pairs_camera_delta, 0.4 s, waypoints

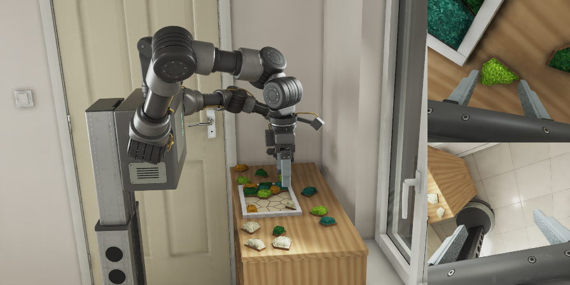R 179 78 1263, 5 95 30, -4 30 -95, 110. L 330 149 2340, 6 95 30, -40 -25 88, 66. Base. Camera 895, -5 -95 -30

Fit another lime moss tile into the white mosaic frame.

R: position x=+0 y=+0 z=+0 | L: position x=+0 y=+6 z=+2 rotation rx=+0.0 ry=+0.0 rz=-0.1
